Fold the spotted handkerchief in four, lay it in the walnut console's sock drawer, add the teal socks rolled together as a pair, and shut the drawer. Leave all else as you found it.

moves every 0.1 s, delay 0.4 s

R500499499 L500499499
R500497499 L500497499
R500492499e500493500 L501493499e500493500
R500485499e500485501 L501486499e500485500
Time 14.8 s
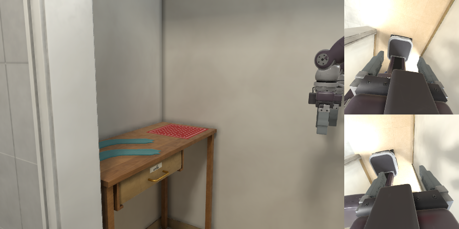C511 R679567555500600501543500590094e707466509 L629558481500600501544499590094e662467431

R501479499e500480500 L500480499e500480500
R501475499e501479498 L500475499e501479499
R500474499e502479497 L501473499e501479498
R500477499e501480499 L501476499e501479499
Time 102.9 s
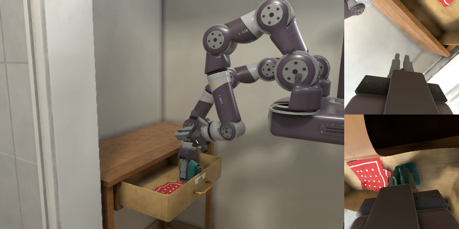C511 R516629550484595475550530581020e564518549 L508568503430525567451551429013e539486469

R501502500493500505500 L510522492494498495500
R503503501497500502513 L514532488491497494500
R505500502499500500500 L515536487489496493500
R507499505501500499506 L517538487489496492500
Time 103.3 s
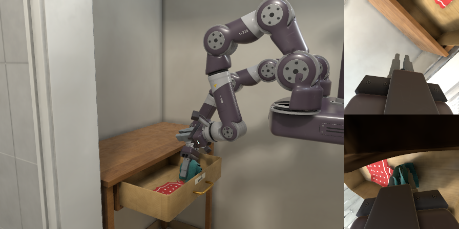C511 R515628550472585456545552573020e568523557 L510569503430527566452550428013e540486470

R508491508504500497500 L519538487489496492500
R509484511506500496505 L519537486489496492500
R508477511508500495500 L518536485489497492500
R508475509509500494505 L516535486490497493500
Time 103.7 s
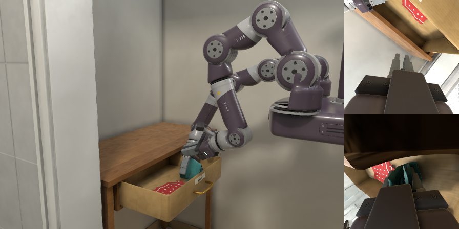C511 R516626551469583453543556571046e569524560 L515584497430542558460544419013e540492473

R507473505511500493500 L510533491492497495500
R506472501514499491506 L505530496495498496500
R504470498515499490500 L500527499497499498500
R504469496515500489506 L496525501
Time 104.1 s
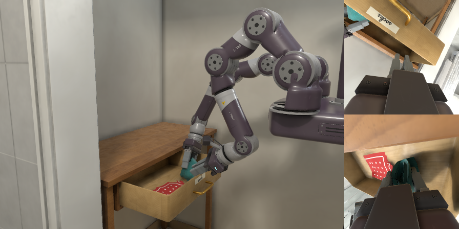C511 R520618556475590463547544576056e568509560 L523603491434560545470533411013e543504480

R504469496515500489500 L495523503
R504472496514500491500 L497521502
R503478498511500493500 L498516502
R502485499507500495500 L499510501
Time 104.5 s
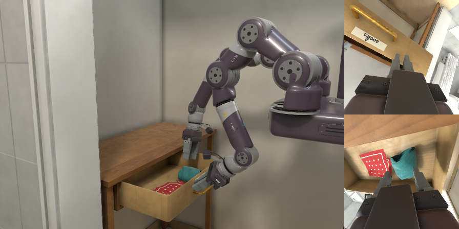C511 R522607556487597481551524583068e566497554 L524614490435564540472529409013e544512482

R501492500504500497500 L500504500
R502497500501500499503 L500500500
hold
hold
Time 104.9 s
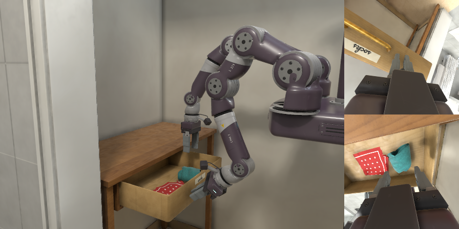C511 R523597555498600499553502585068e565486545 L522623491435564540472529408013e544520482

hold
hold
L498499502
L494499504
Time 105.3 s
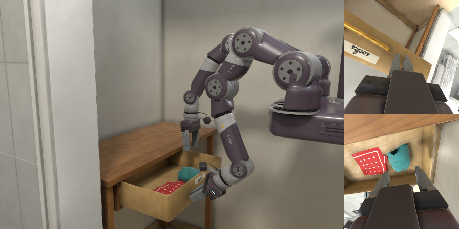C511 R523596555500600500553500585071e564484543 L522624491435564540472529408013e544521481

L487499508
L480499513501500501500
L473499518502500503500
L468499521502500504500
L465499522502500504500
